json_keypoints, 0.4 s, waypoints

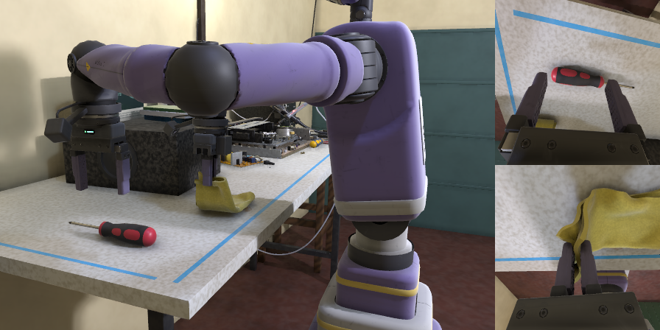R 335 65 77, 0 7 -100, 3 -100 -7, 7. L 388 311 123, 0 0 -100, 100 8 0, 64. Camera -62 814 298, 38 -90 -22, -92 -39 0
{"right": {"points": [334.9, 56.8, 196.8, 334.6, 78.2, 78.0, 335.4, 51.6, 76.2]}, "left": {"points": [388.8, 311.0, 242.9, 430.3, 314.5, 122.7, 346.3, 307.7, 123.1]}}

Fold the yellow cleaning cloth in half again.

{"right": {"points": [336.1, 19.0, 200.5, 335.2, 57.0, 86.0, 335.9, 32.5, 80.6]}, "left": {"points": [388.9, 311.0, 242.9, 430.3, 314.6, 122.7, 346.4, 307.8, 123.0]}}
